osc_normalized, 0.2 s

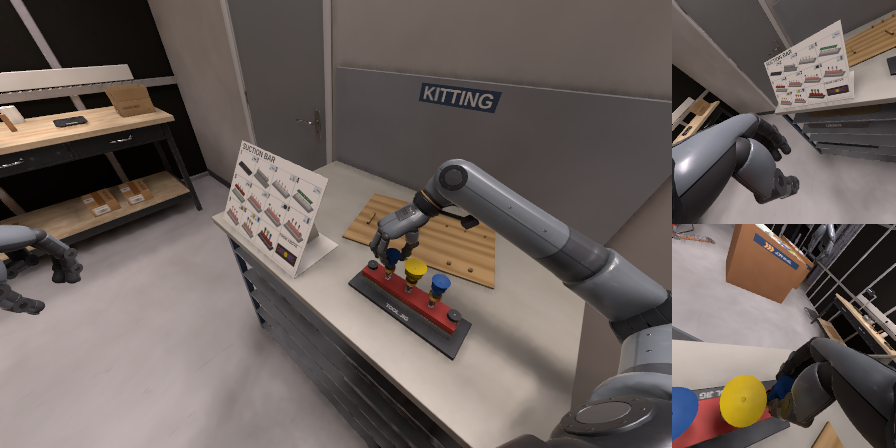R 481 -272 990, 0 1 -100, 18 98 1, 27, tips 17 23 124, 25 65 125, 6 67 125, -14 43 56. L 450 300 1129, 0 0 -100, -96 29 0, 32, tips 17 -22 124, 26 -71 124, 6 -71 124, -13 -40 67. Base. Head -17 38. Camera 132 -25 1412, 75 -23 -62, -29 -96 0

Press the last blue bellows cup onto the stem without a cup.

[0.000, 0.000, 0.000, 0.000, 0.000, 0.000, 0.29, 0.000, -0.028, 0.001, 0.007, 0.039, 0.001, 0.000, 0.033, 0.000, 0.000, -0.007, 0.012, 0.000, 0.000, 0.000, 0.000, 0.000, 0.000, 0.33, 0.000, 0.000, 0.000, 0.000, 0.000, 0.000, 0.000, 0.000, 0.000, 0.000, 0.000, 0.000, 0.000, 0.000, 0.000, 0.000, 0.000]
